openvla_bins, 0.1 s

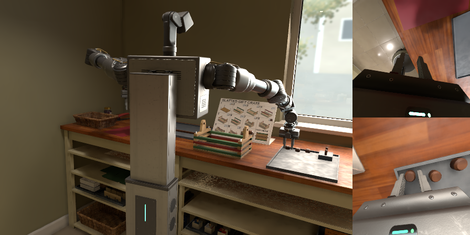R 703 183 1727, 8 93 36, 85 12 -52, 33. L -317 -65 1874, -3 98 19, 92 -5 38, 33. Base. Camera 515, 3 -98 -19

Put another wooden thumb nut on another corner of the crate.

128 128 128 128 128 128 0 128 128 128 128 128 128 76 128 128 128
